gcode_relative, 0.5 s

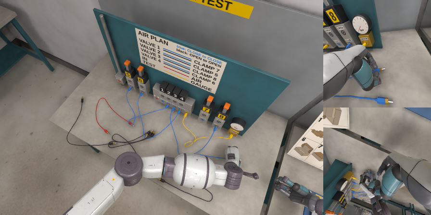R 848 -441 952, 19 98 -3, 0 -3 -100, 8, tips 24 38 133, 26 79 136, 9 54 93. L 887 -266 816, 18 -26 -95, -86 -50 -2, 0, tips 24 -44 133, 27 -72 135, 8 -55 81. Base. Camera 469 -84 1949, 40 25 -88, 49 -87 -3

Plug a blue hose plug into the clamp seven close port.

T1 G91 G1 X0.0 Y0.0 Z0.0 A0.0 B0.0 C0.0 S8.7
T2 G91 G1 X1.6 Y-0.1 Z13.7 A0.0 B0.0 C0.0 S0.4
